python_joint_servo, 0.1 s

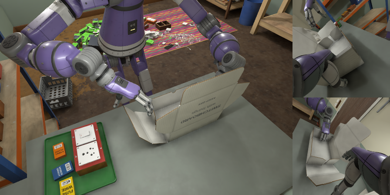R joints 38 70 -26 123 70 -52 -7, 436 -231 167, 17 1 -98, 70 71 13, 96, tips 15 -22 117, 21 112 121, 4 113 122, -13 112 119. L joints 57 31 -46 78 80 -71 -71, 493 107 18, 11 -1 -99, 5 100 -1, 39, tips 14 -20 124, 21 -73 125, 4 -74 125, -12 -75 121. Torso joints 500. Base. Camera 820 -409 677, -58 35 -74, 54 84 -3
right.servo_j([0.655, 1.221, -0.462, 2.148, 1.223, -0.910, -0.114])
right.gripper.move(0.096)
right.move_thumb(0.015, -0.022, 0.117)
right.move_index(0.021, 0.112, 0.121)
right.move_middle(0.004, 0.113, 0.122)
right.move_ring(-0.013, 0.112, 0.119)
left.servo_j([0.988, 0.545, -0.802, 1.362, 1.397, -1.240, -1.233])
left.gripper.move(0.039)
left.move_thumb(0.014, -0.020, 0.124)
left.move_index(0.021, -0.073, 0.125)
left.move_middle(0.004, -0.074, 0.125)
left.move_ring(-0.012, -0.075, 0.121)
torso.move(0.500)
base.move(0.000, 0.000, 0.000)

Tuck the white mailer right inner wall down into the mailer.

right.servo_j([0.476, 1.395, -0.383, 2.158, 1.233, -0.717, 0.006])
right.move_thumb(0.015, -0.019, 0.119)
right.move_index(0.021, 0.097, 0.125)
right.move_middle(0.004, 0.101, 0.125)
right.move_ring(-0.013, 0.100, 0.122)
left.servo_j([0.985, 0.543, -0.808, 1.361, 1.387, -1.236, -1.232])
left.gripper.move(0.042)
left.move_index(0.022, -0.079, 0.126)
left.move_ring(-0.012, -0.074, 0.121)
